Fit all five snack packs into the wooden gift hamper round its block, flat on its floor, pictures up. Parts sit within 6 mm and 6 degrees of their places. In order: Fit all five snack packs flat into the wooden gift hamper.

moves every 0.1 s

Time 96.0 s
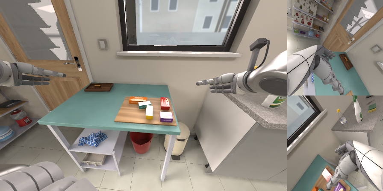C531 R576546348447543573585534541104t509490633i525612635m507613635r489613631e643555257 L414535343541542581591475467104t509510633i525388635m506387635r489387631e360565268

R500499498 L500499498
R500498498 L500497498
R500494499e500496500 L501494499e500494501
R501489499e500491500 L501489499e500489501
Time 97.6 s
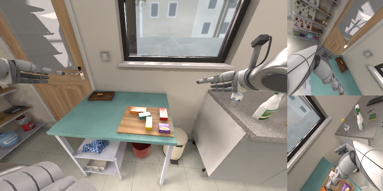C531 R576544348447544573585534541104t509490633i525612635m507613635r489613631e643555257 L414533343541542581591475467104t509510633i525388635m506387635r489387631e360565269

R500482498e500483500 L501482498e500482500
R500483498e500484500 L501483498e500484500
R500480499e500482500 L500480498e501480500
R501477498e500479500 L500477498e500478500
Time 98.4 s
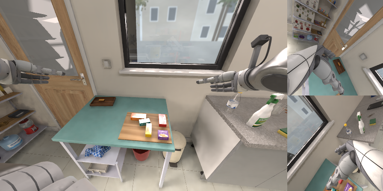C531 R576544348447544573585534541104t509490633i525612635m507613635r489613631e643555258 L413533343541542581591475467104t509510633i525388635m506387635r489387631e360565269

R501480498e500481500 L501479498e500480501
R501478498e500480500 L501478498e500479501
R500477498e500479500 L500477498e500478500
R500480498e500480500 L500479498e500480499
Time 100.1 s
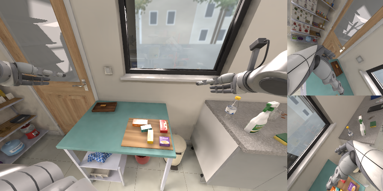C531 R576546348447543573584534542104t509490633i525612635m507613635r489613631e642555258 L413534343541542581591475467104t509510633i525388635m506387635r489387631e358565269

B499547490
B498553488
B498557487
B499561487
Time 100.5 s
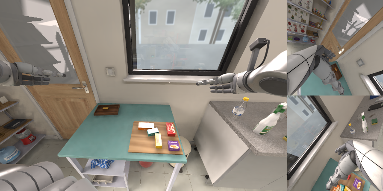C531 R576546348447544573585534541104t509490633i525612635m507613635r489613631e640555258 L413535343541542581591475467104t509510633i525388635m506387635r489387631e357565271

B499563486
B498563486
B498563486
B499561487
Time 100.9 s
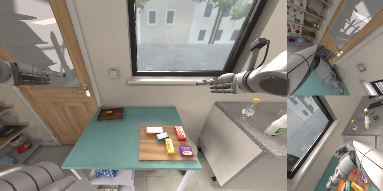C531 R576546348447544573585534541104t509490633i525612635m507613635r489613631e640555258 L414535343541542581591475467104t509510633i525388635m506387635r489387631e357565271

B499557487
B499552488
B499545490
B499538492
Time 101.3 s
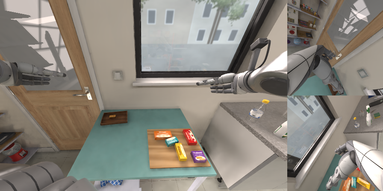C531 R576546348447544573585534541104t509490633i525612635m507613635r489613631e644555256 L414535343541542581591475467104t509510633i525388635m506387635r489387631e360565268

B499530493
B499521495
B499512498
hold
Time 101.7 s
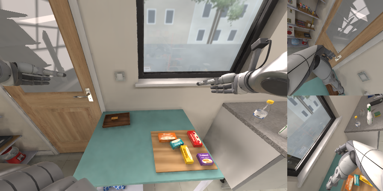C531 R577546348447544573585534541104t509490633i525612635m507613635r489613631e644555256 L414535343541542581591475467104t509510633i525388635m506387635r489387631e361564268

hold
hold
hold
hold
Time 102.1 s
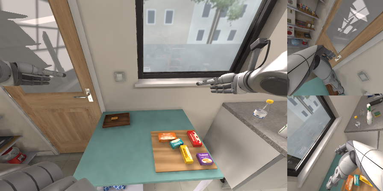C531 R576546348447543573585534541104t509490633i525612635m507613635r489613631e643555257 L414535343541542581591475467104t509510633i525388635m506387635r489387631e359565269

hold
hold
hold
hold
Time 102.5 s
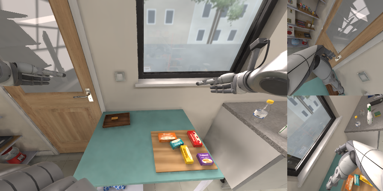C531 R576546348447544573585534541104t509490633i525612635m507613635r489613631e643555257 L414535343541542581591475467104t509510633i525388635m506387635r489387631e360565268

Lr500501500
Lr499519501
Lr499551488
L500499498i501500500r500565456
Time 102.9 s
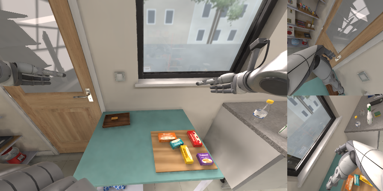C531 R576546348447544573585534541104t509490633i525612635m507613635r489613631e643555257 L414535343541542581591475467104t509510633i525388635m506387635r488412631e360565268

Lr501546447
Lr502517460
hold
Lr501501493
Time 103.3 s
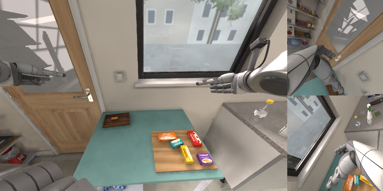C531 R576546348447544573585534541104t509490633i525612635m507613635r489613631e643555257 L414535343541542581591475467104t509510633i526388635m506387635r489458577e359565268

R500498498 Lr500499495
R500492498
R500484499
R500477498
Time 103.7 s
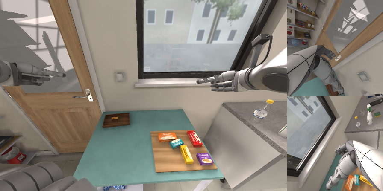C531 R576543348447544573585534541104t509490633i525612635m507613635r489613631e643553258 L414535343541542581591475467104t509510633i526388635m506387635r489457572e359565268

R500474498
R500479498
R500485498
R501492498
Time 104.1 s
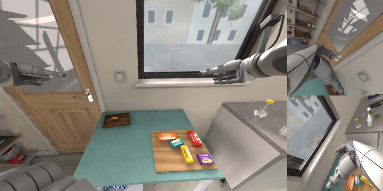C531 R576534348447544573585534541104t509490633i525612635m507613635r489613631e641547259 L414535343541542581591475467104t509510633i526388635m506387635r489457572e360565268

R501496499
hold
hold
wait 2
R501499497
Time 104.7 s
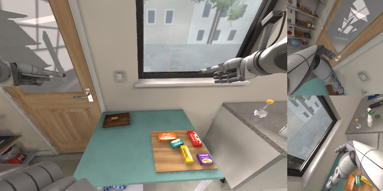C531 R576534348447544573585534541104t509490633i525612635m507613635r489613631e641547259 L414535343541542581591475467104t509510633i526388635m506387635r489457572e360565268

R501499496
hold
hold
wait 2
L502501499500501499500
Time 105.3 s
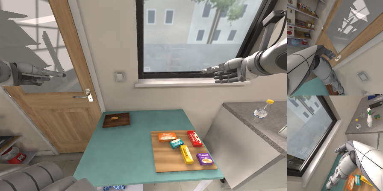C531 R576534348447544573585534541104t509490633i525612635m507613635r489613631e641547259 L414535343541542581591475467104t509510633i526388635m506387635r489457572e360565268

L504504501499502497500
L507507503498503495500
L511511504498505492500
L515514505497507489500
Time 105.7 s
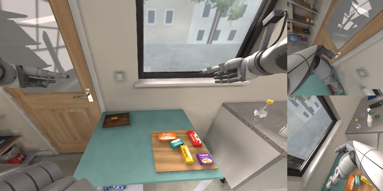C531 R576534348447544573585534541104t509490633i525612635m507613635r489613631e641546259 L417538345548540578587467463104t509510633i526388635m506387635r489457572e360568269

L518517506496508486500
L522519507495510483500
L526521507495511480500
L530521507494512477500
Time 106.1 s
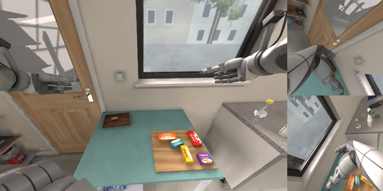C531 R576534348447544573585534541104t509490633i525612635m507613635r489613631e641546259 L427547348567531568571445456104t509510633i526388635m506387635r489457572e361577270

L534520506492512473500e507528505
L538518505490513470500e508531506
L540515504489513467500e512534509
L542512504488513463500e516538511
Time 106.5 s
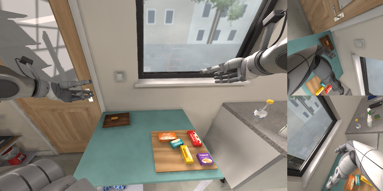C531 R576534348447544573585534541104t509490633i525612635m507613635r489613631e641546259 L444554351586505551531416456104t509510633i526388635m506387635r489457572e365590273

L543508505485513461500e518539514
L543504505482513459500e521540515
L542501507479512457500e524540516
L540499510476512456500e528541518
